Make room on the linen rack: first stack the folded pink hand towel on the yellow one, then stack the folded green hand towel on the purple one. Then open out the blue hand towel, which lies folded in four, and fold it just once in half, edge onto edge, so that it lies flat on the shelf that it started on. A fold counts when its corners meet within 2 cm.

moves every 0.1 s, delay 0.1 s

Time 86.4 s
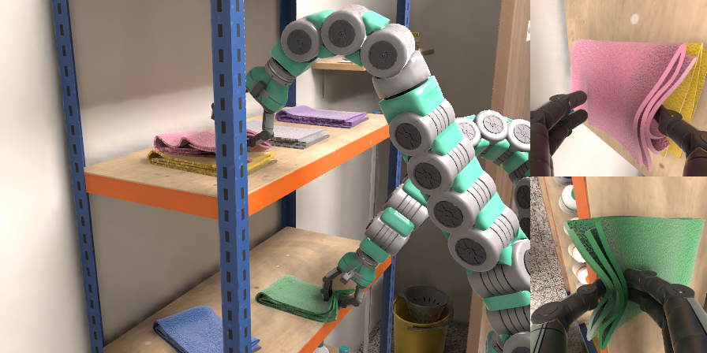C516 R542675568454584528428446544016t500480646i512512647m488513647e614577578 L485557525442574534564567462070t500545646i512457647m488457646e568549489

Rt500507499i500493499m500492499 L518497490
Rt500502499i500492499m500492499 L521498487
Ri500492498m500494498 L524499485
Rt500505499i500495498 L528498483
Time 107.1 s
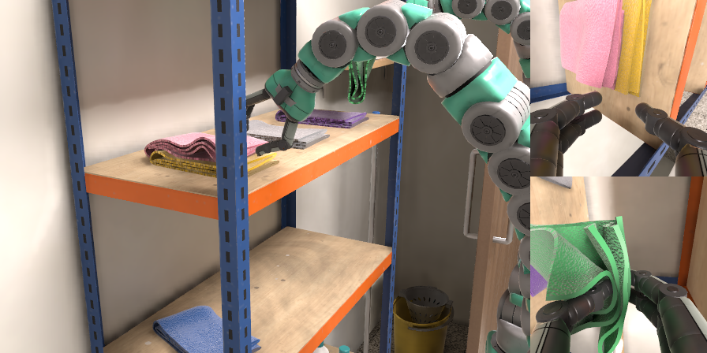C516 R573514629418531549473405516004t500487643i512508648m488509648e672540594 L495555498440572535562570463036t500527645i512474646m488474646e587539456

R496500503 L505502497502498499500t500506500i500494500m500494500
R491500506501502501500 L511505493504496498500t500512500i500488500m500488500
R484501509501503501500 L520507488507493497500t500516500i500484500m500484500
R477502513501504501500 L528510483511490495500t500516500i500483500m500483500e531501467
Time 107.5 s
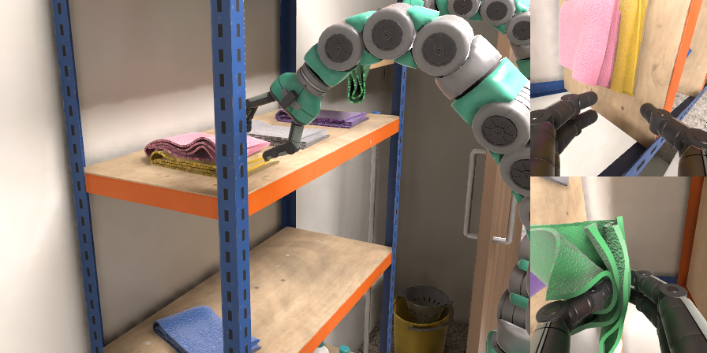C516 R571514631419530550474405516004t500487643i512508648m488509648e670540594 L498557496439571536564570469052t500535645i512466646m488466646e590539453

R470502518501506501500 L534513479514487494500t500511500e538503462
R465502522501508502500 L539516476515485493500e543505464
R458503524502509502500 L540517476515484492500e545507468
R456503526502509503500 L537519479515484491500
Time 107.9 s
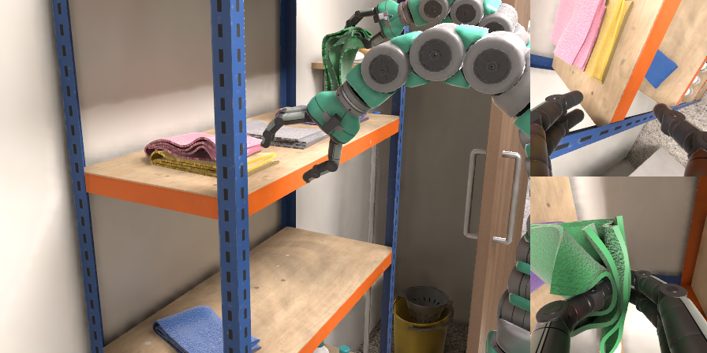C516 R556516640424530558476404518004t500487643i512508648m488509648e656540591 L513563487437568537573568499078t500548645i512453646m488453646e607540438

R460503523502509503500 L528522484514485491500
R465502521503508502500 L521524490512487491500
R471502516502507502500 L514523495510489492500
R479503511502505502500 L509521498507491493500
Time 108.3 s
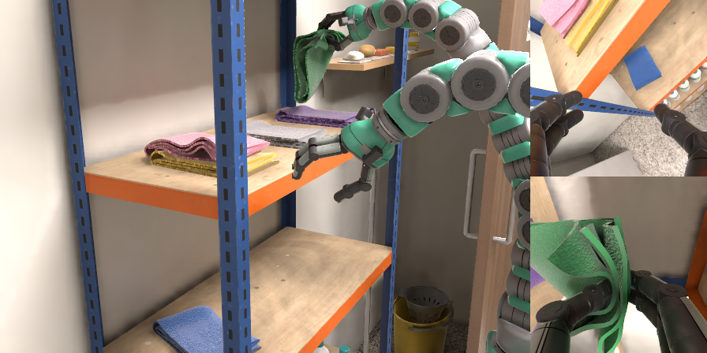C516 R540517650430527566480404519004t500487644i512508647m488509648e633541585 L525573482436568537577557528079t500549645i512452646m488452646e623544430

R485503509502504501500 L505520500506492494500
R487503508501504501500 L504521502506493494500
R487502506500503501500 L504522502506492493500
R487504507500503500500 L504530502508489491500
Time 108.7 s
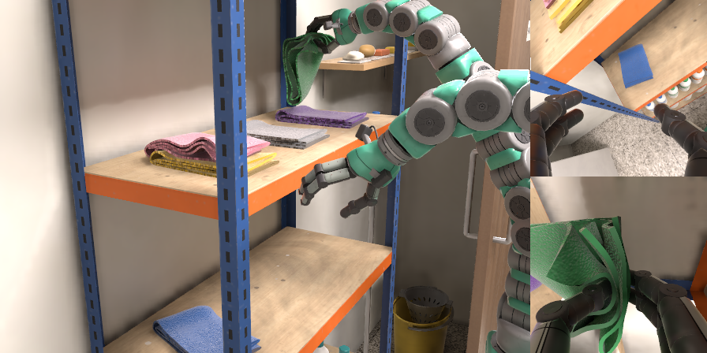C516 R534519654434526570482403519004t500487644i512508647m488509648e620544581 L527582482437570535577547543079t500549645i512452646m488452646e627546431

R487507507500503500500 L505541504511486489500
R491511505499502499500e495503504 L506545505512484488500
R499513500498501498500e507500506 L505544506512484488500
R504516497496499496500 L500544509510486490500
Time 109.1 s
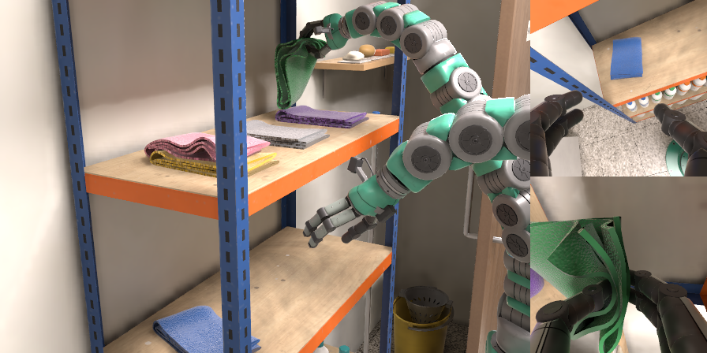C516 R530523656437528572481404521004t500487644i512508647m488509648e611546578 L530600484442574533571526566079t500549645i512452646m488452646e629549436

R509518495494498495500 L494543513509489492500
R513522493493497493500 L486541517508493494500
R516524491491495491500 L479539522506495496500
R521525490490494490500 L474539526504497497500
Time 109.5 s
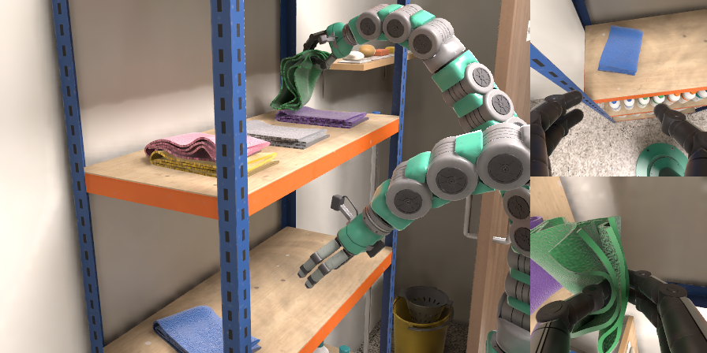C516 R534532654437539567473408528004t500487644i512507647m488509648e619545582 L525619490445576535562509578079t500549645i512452646m488452646e623552442

R521526487489493489500 L472538527504499499500
R523525487490493489500 L471536527504500500500
R522525486490492490500 L471534526504500501500
R522525487491492490500 L470533526503500502500
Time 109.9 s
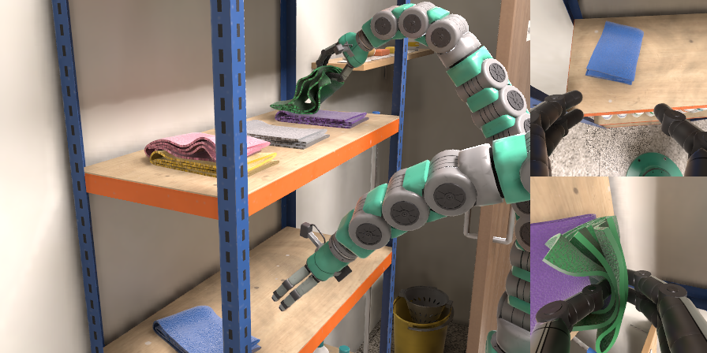C516 R543543648438557554457418536004t500486644i512507647m488508647e629543587 L513635502447576538560502580079t500549645i512452646m488452646e604556449

R522525487491492490500e517501516 L466532527502501503500
R519524487493492491500 L462529528502502505500
R517523490494493492500 L459526528502503507500
R514518492495494494500 L457523527502504509500
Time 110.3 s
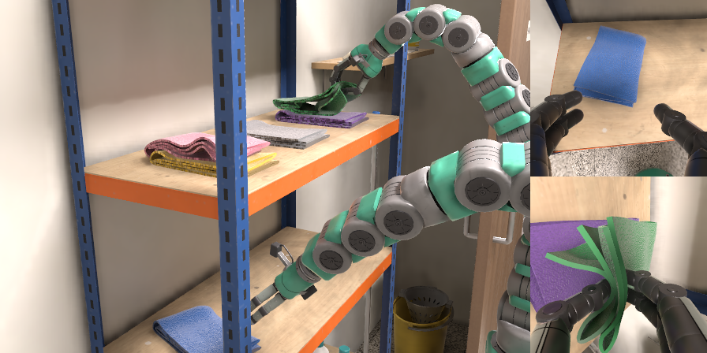C516 R552553642440569542443427538005t500486644i512507647m488508647e640544596 L497649513445572542562502579079t500549645i512452646m488452646e583563457

R511515493496495495500 L457522527501505509500
R507511495497497496500 L460521525501504509500
R504507497 L464516521501503509500
L474512516501503506500
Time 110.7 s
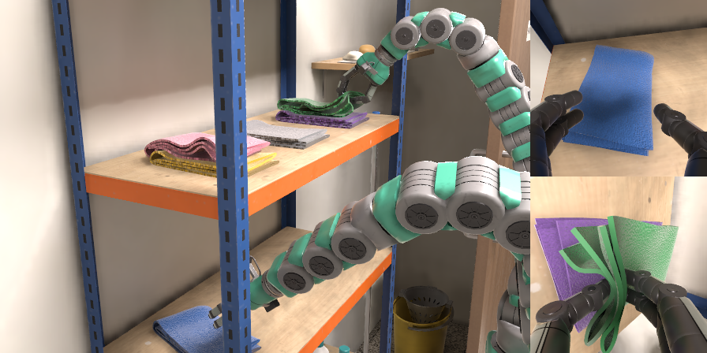C516 R556559639442573535437432538005t500486644i512507647m488508647e645546601 L479658524440565546566507575079t500549645i512452646m488452646e563573462

R501501499499499499500 L483507511501502505500
L491504506
R500500500
hold
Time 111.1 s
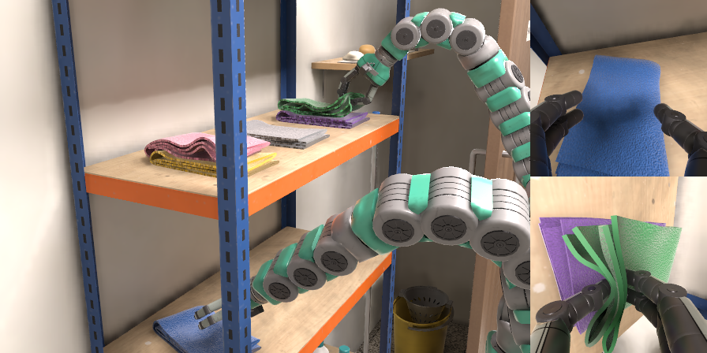C516 R556560639442574534436433538005t500486644i512507647m488508647e645546601 L473661528438562548567510573079t500549645i512452646m488452646e555579464

hold
R502501498 L496505503499500500500
R504502496 L491511506499500499500
R505502496 L486516508499499499500
R504502496t500529483i500475485m500474486 L483519509499499499500
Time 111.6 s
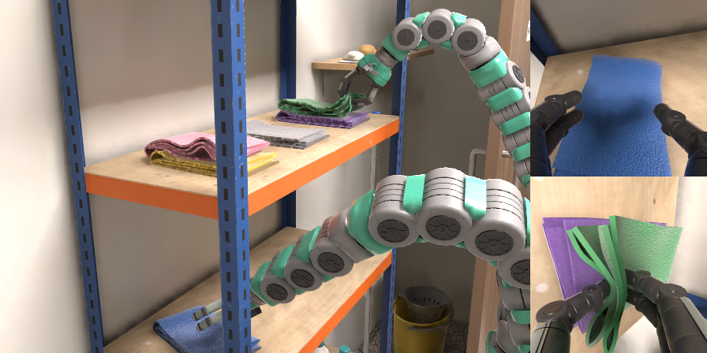C516 R557560638442574535436433538005t500486644i512507647m488508647e646546602 L471664530439563548568510573079t500549645i512452646m488452646e552580466

Rt500517491i500488493m500487493 L486519508499499499500
R499500500t500491500i500515500m500514500 L491517506
R498499500t500473501i500533500m500526500 L496513503
R498498500t500469501i500533499m500534499 L500511502
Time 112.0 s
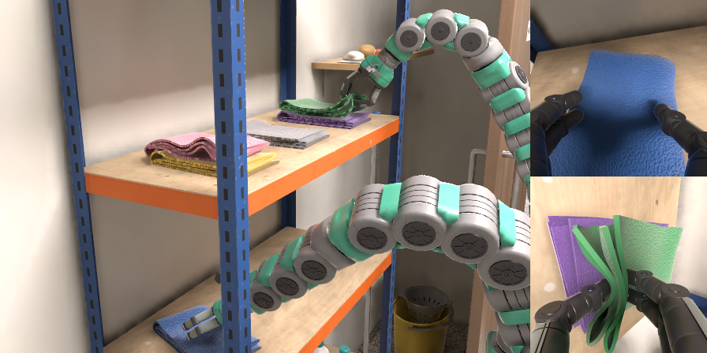C516 R558561637442574534436433538010t500484644i512511647m488511647e648546602 L465671533439564547567510574079t500549645i512452646m488452646e545586471

R498498501t500476500i500525499m500527499 L506506508500497500500
R498498501t500491500i500510499m500513499 L511503517500494499500
R498498502t500499500 L518502526499492500500
R498498502 L522501533499490500500t500501500
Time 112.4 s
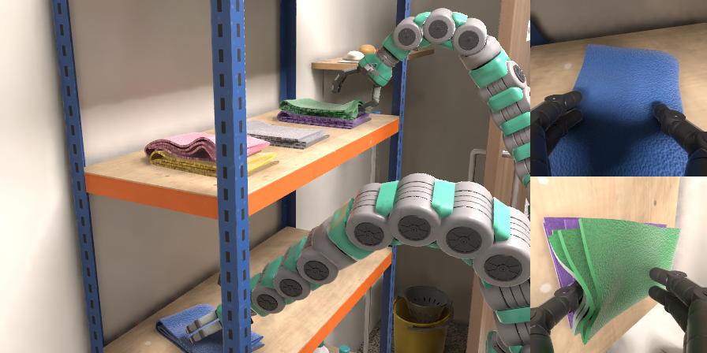C516 R557560638442574534436433538072t500454645i512543647m488543646e646546601 L467674536437564544564510577080t500548645i512452646m488451646e547586478

R498498501 L523501534500488500500m500502500
R498498501 L522500533500488500500t500502500
R498498501 L520500531500490500500t500503500m500503500
R498498501 L519500530500491500500
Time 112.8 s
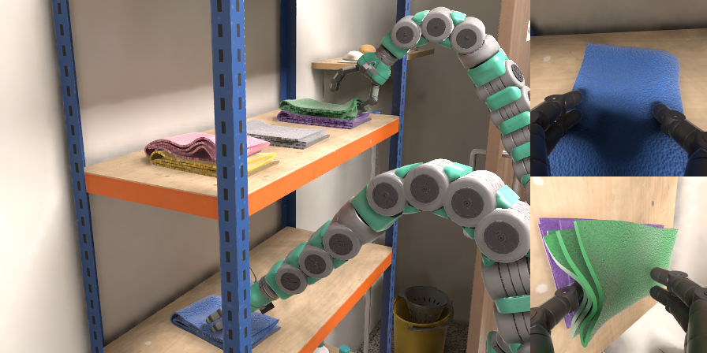C516 R556559638442574534436433538071t500455645i512543647m488543646e644545600 L476674550431565533550510586079t500548645i512452646m488450646e564584507

L518500529500491500500m500503501
R502499499 L518499530500491500500m500503501e547526547
R505499497 L519501529500491500500t500502500m500503501e543529538
R509498495 L520500530500490500500e537528530
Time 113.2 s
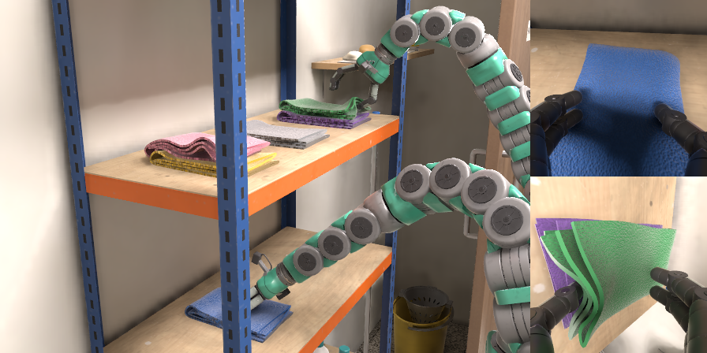C516 R556558638443574534436433538071t500455645i512543647m488543646e644545599 L484674562427564523538510592080t500549645i512452646m488452647e584592529

R516498491 L521500532500489500500e532528525
R523498487 L523500535500489500500m500502500e523525520
R528497484 L523501535501489499500e513518515
R529496484 L519500529501491499500e504509511
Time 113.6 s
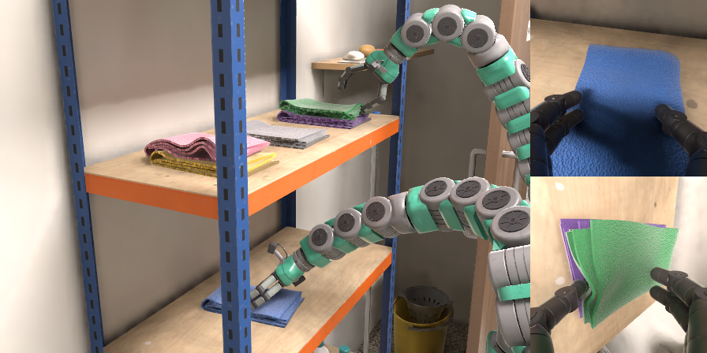C516 R563558634442574535436433537071t500455645i512543647m488543646e652545601 L494674576424564511523511597080t500549645i512452646m488453647e598605541

R526496485 L511496518501495500500e500500506
R521496488 L506492508e501492502
R510498494 L506485501e504483500
R502500498 L509478495500502499500t500500501m500500499e510475496
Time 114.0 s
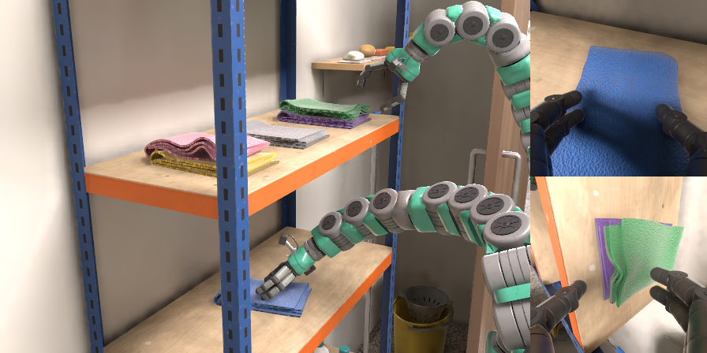C516 R574556628442574535437432538071t500455645i512543647m488543646e662544602 L500673584423564504514511598080t500550645i512452646m488453647e600606544

L516472491500506499500t500499500m500499499
L520471487500509500500m500498500
L520474487500509500500
L516483491500507500500
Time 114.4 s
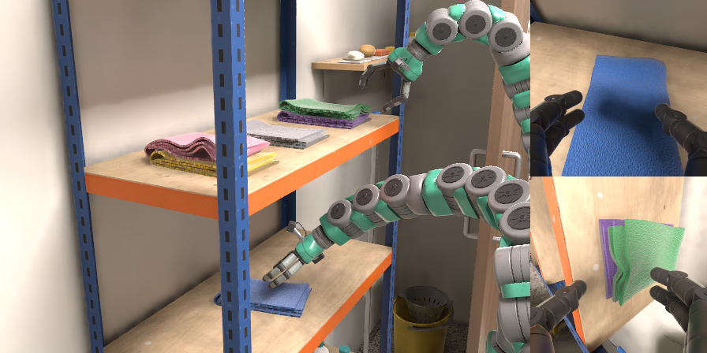C516 R574556628442574534436433538071t500455645i512543647m488543646e663544602 L506662580424565511522510597080t500550646i512452646m488453646e608594540

L508493495499503500500
hold
L499499500500500500500
hold
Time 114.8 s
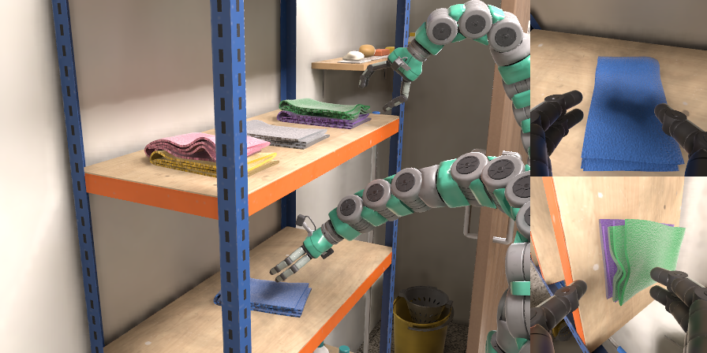C516 R574556628442574534436433538071t500455645i512543647m488543646e663544602 L510658578425565515528510595080t500549645i512452646m488452647e612588536

hold
R505502496498502501500t500496500i500505500m500504500 L501498494t500495500i500505500m500504500
R511505493496505504500t500490500i500510500m500510500 L501496487500501499500t500490500i500510500m500510500
R521508488494509507500t500486500i500514500m500514500 L502494476500502498500t500489500i500512500m500512500
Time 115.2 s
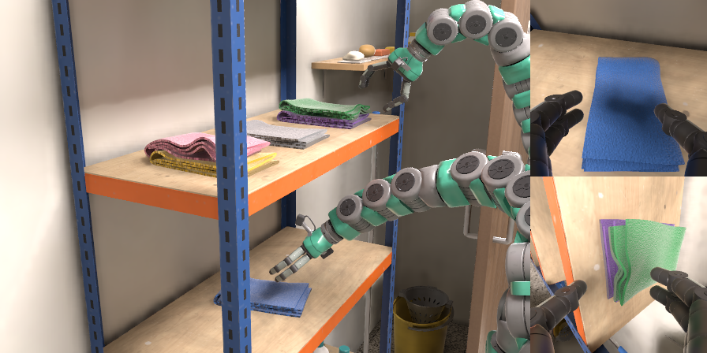C516 R575556627442574534437433539072t500455645i512544647m488544646e663544602 L510657577425565516529510595078t500548645i512453646m488453647e612588535

R529511484491512509500e539508500 L504492468501503497500t500491500i500512500m500512500
R532514481489514509500e544507492 L505491463501503496500t500490500i500505500m500510500
R535515480487514510500e545509491 L505490461500503496500t500496500i500505500m500505500
R535517479486515511500 L505489457500503496500t500495500i500504500m500504500
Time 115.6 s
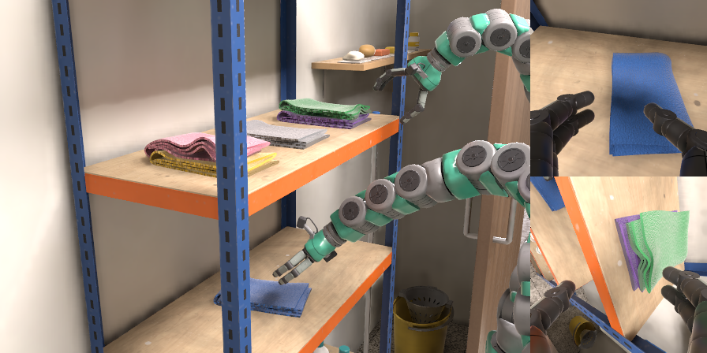C516 R586561620439571537454431556098t500442645i512557647m488557646e679548601 L512654564429567520533507594053t500536646i512466646m488466647e610577523

R531522476485517511500 L505488455501503496500t500493499i500507500m500506499
R525528476484518510500 L506486452501504496500t500498500i500502500m500502500
R514534478483518508500 L506487451500504495500
R504540478483517507500 L506485451500504496500i500499500
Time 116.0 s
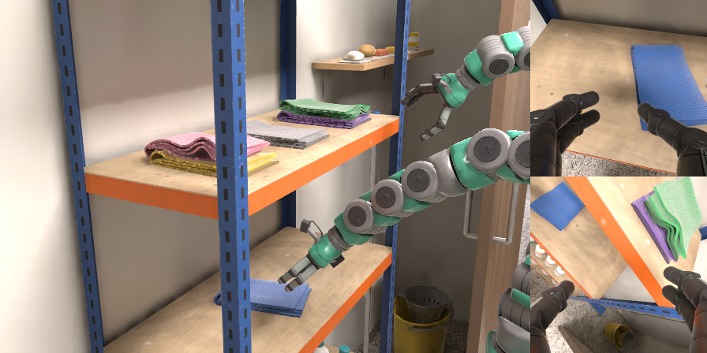C516 R599571611437568538483440578100t500441645i512558647m488558646e697553596 L515649545435571526540503592041t500529645i512471647m488472646e607566501

R497545479482517505500 L506485451500504497500m500499500
R492546479482517505500 L507481452500505498500
R490548479482517505500 L508478454499506498500
R489547480482517505500 L508476454499507499500e505492434
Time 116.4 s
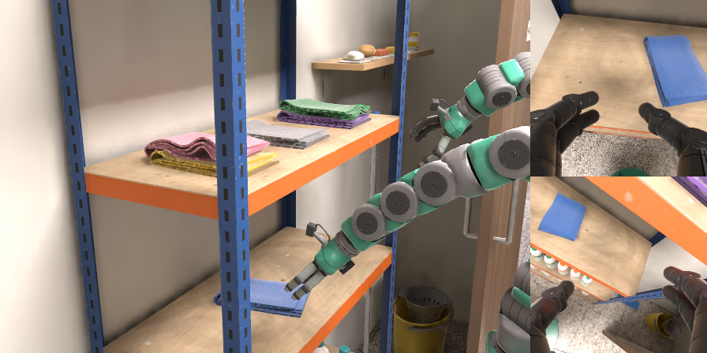C516 R599590601441571538511461591100t500441645i512558647m488558646e699557588 L518642524440574532547500588044t500531645i512470647m488470647e606558474

R488545480483515505500 L508477453499507499500e507497434
R482542480486511504500 L508476453500507500500
R476538481490507504500 L508477453499507500500
R470535481493503503500 L507478456499507499500
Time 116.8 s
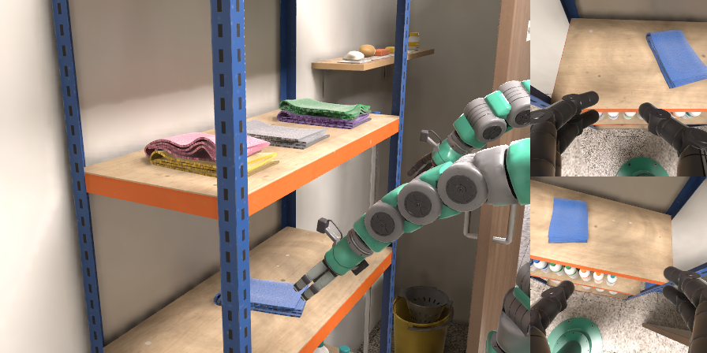C516 R592610592444576534534484593100t500441645i512558647m488558646e694559580 L523632504444574539557500582044t500531645i512470647m488470647e611557445

R463532482495499502500e465497486 L507480460499506499500
R460529482496497503500 L505484468499504499500
R459529482497497503500 L502490478499503499500
R459530482498496503500 L501496487
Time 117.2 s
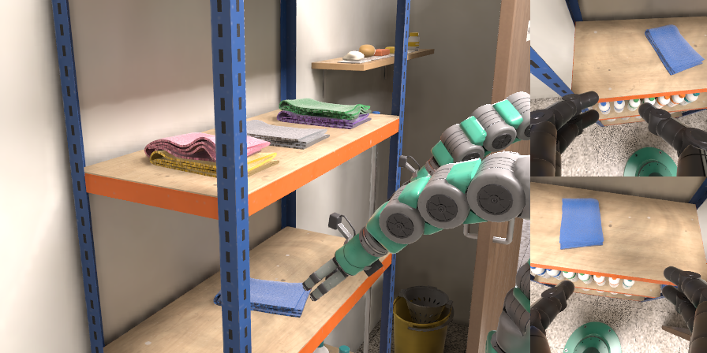C516 R577625584442576529536492593100t500441645i512558647m488558646e679558573 L527624488448574543564500577044t500531645i512470647m488470647e616560426

R459529483498496503500 L500498494
R458529483497496503500
R458529482497496503500e452503479
R459529484499497503500
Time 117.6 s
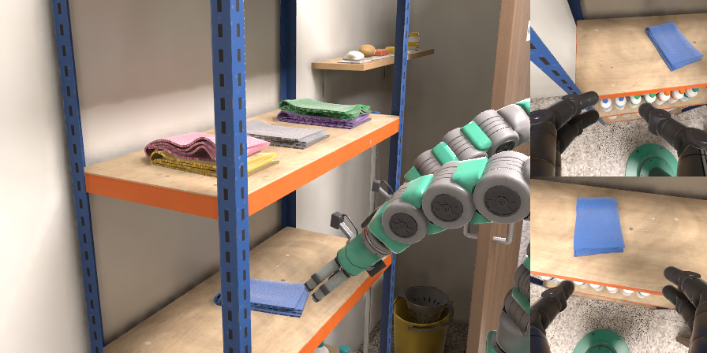C516 R560638576439576524532496595100t500441645i512558647m488558646e658557566 L527622485449574543565500576044t500531645i512470647m488470647e617561423

R461527487500497503500
R463526490502497502500
R465524494505497502500
R466522497507497502500
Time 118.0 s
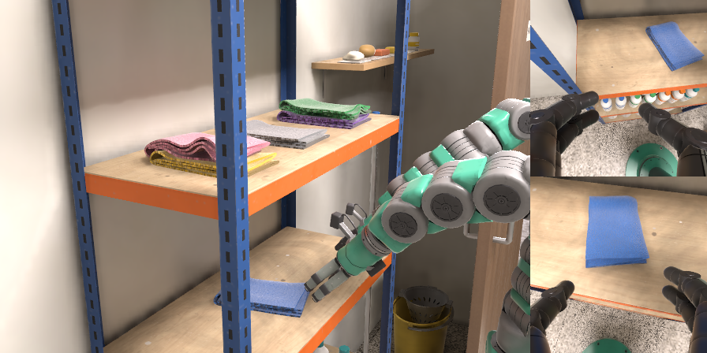C516 R543651571437575522530496595100t500441645i512558647m488558646e637560555 L527622485449575543565500576044t500531645i512470647m488470647e616561424

R467520499508498502500
R467520500508499502500
R468520501509499502500
R469518500509498502500
